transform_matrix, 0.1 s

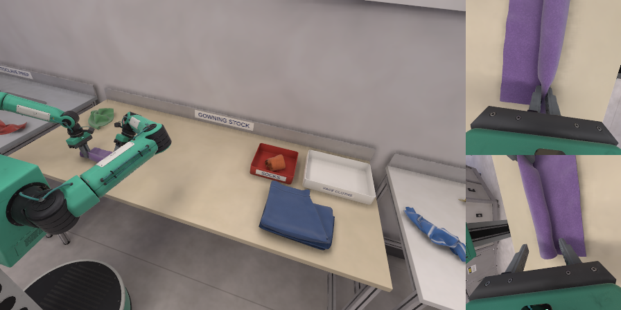R 566 -61 57, -53 22 -82, 84 -3 -55, 64. L 547 129 28, -5 -20 -98, -100 3 4, 10. Base. Camera -236 -860 901, 76 18 -62, 29 -96 7
right matrix: 0.140 0.837 -0.530 0.566 0.976 -0.025 0.218 -0.061 0.169 -0.547 -0.820 0.057; gripper: 0.064
left matrix: -0.022 -0.999 -0.046 0.547 -0.980 0.031 -0.199 0.129 0.200 0.040 -0.979 0.028; gripper: 0.010
base: 0.000 0.000 0.000

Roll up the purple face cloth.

right matrix: 0.123 0.887 -0.446 0.568 0.976 -0.026 0.217 -0.061 0.181 -0.462 -0.868 0.062
left matrix: 0.003 -0.986 -0.167 0.549 -0.980 0.030 -0.194 0.128 0.197 0.164 -0.967 0.028; gripper: 0.007
